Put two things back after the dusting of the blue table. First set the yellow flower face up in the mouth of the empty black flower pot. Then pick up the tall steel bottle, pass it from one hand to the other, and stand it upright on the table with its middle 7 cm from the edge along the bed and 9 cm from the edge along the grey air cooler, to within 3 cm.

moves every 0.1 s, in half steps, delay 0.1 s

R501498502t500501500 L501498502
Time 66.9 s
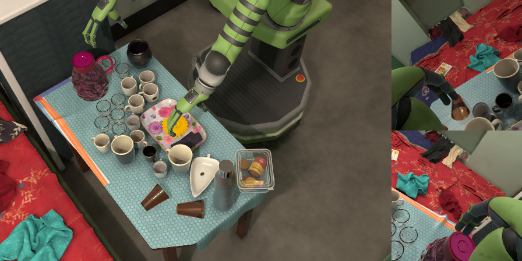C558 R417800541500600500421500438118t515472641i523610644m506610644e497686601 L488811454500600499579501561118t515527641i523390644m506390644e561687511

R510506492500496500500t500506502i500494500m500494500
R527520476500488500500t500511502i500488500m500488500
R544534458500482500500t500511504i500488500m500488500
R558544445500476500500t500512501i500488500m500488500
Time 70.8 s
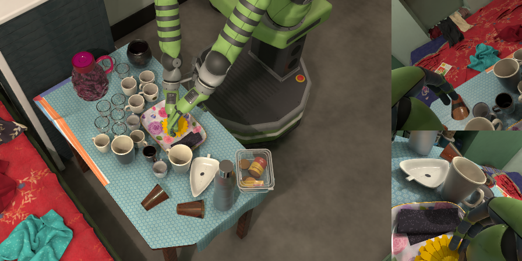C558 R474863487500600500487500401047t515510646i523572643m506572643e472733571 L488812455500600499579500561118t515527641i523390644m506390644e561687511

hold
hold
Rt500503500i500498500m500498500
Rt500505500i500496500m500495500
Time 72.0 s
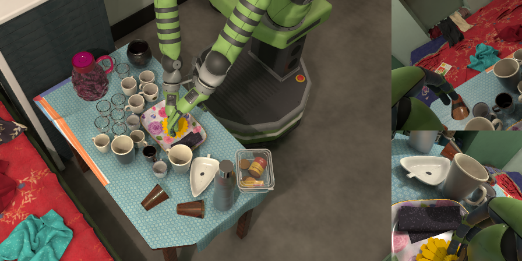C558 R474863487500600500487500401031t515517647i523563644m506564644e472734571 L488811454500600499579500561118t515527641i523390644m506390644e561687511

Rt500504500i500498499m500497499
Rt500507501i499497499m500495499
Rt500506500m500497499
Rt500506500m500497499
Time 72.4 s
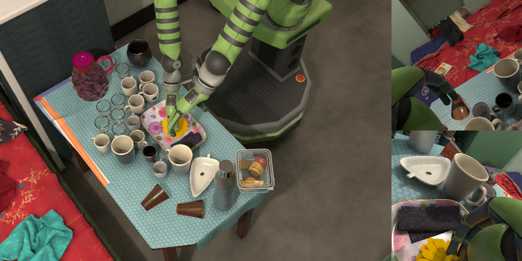C558 R474863487500600500487500401030t515518647i523562644m506563644e472734571 L488811454500600499579500561118t515527641i523390644m506390644e561687511

R501492502t500508501i500496499
R501476504t500509501i500494499m500496499
R498456508500502500500
R496432514500506500500i499495498
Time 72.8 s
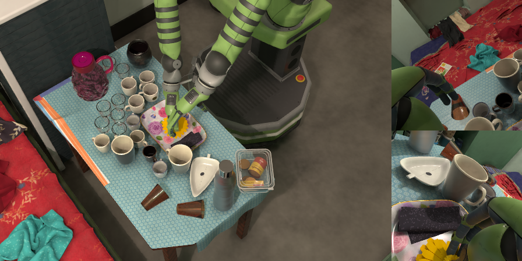C558 R474862487500600500487500401028t515520647i523562644m506563644e472732572 L488811454500600499579500561118t515527641i523390644m506390644e561687511

R492416521500508500500t501508500
R487400532500510500500
R477398548500512500500
R467408570500512500500
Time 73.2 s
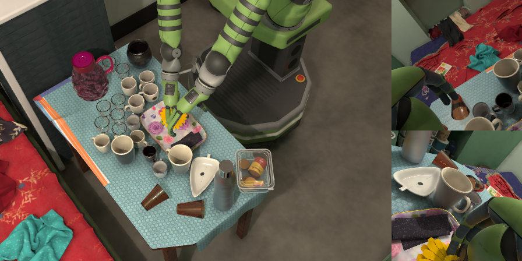C558 R473846491500600500482499402028t515520647i523562643m506563644e477716578 L488811454500600500579500561118t515527641i523390644m506390644e561687511

R456428588500512500500
R452450603502512499500t501510500i499494498m500495498
R451468609502512499500t501511500i499493498
R449478615502510501500t501512500i499492498m500494498
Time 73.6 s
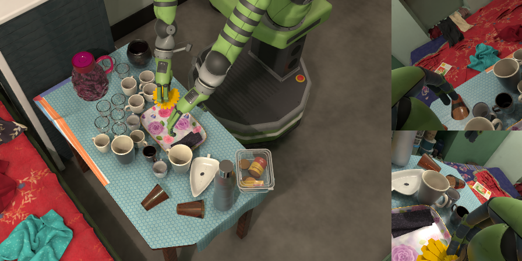C558 R466835504500600499476499403028t515520647i523562643m506563644e474705589 L488811455500600499579500561118t515527641i523390644m506390644e561687511

R448484619500510500500t501512501
R447488621500510500500t501509500i499493498e430474593
R447490621500510500500i499494499m500495499e434480594
R446492620502510501500i499494498
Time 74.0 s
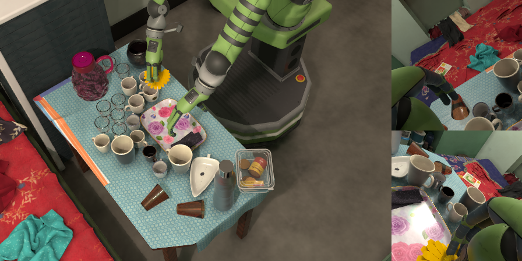C558 R458832524500600499469499405027t515520647i523562644m506563644e462699604 L488811455500600499579500561118t515527641i523390644m506390644e561687511

R446492620502510501500
R446492620501510498500i499493498m500494498
R446492620501510498500
R446490618500510500500
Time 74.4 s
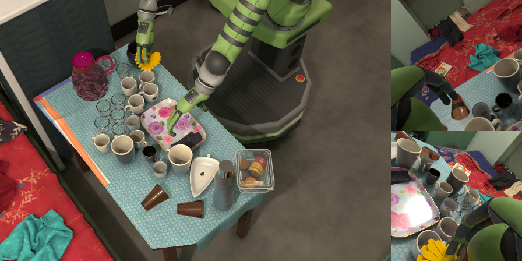C558 R448831546500600500464500407027t515520647i523562644m506563645e453695622 L488811455500600499579500561118t515527641i523390644m506390644e561687511

R449490615500510500500
R455490608500510500500
R460492597502508501500
R468492581502508501500
